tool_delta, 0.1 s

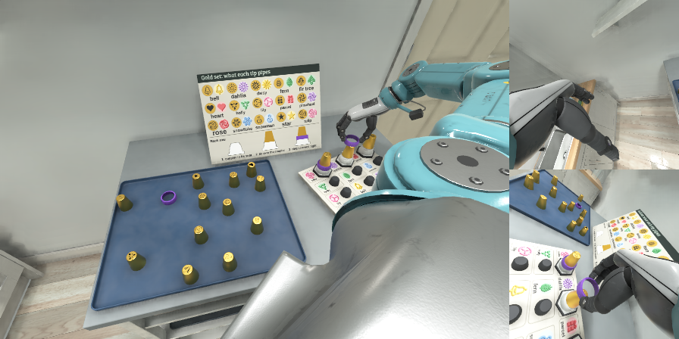R 311 454 578, 0 100 0, -97 0 24, 38, tips 15 19 124, 21 72 125, 4 71 125. L -505 -25 28, 0 100 0, 79 0 -62, 96, tips 15 12 123, 21 -106 124, 4 -106 125. Base. Head -52 46. Camera 1402, 0 72 69, 100 0 0

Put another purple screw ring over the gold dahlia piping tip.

R496496520501500500485t501518496i500487497m500494498 L500500500 B500500500
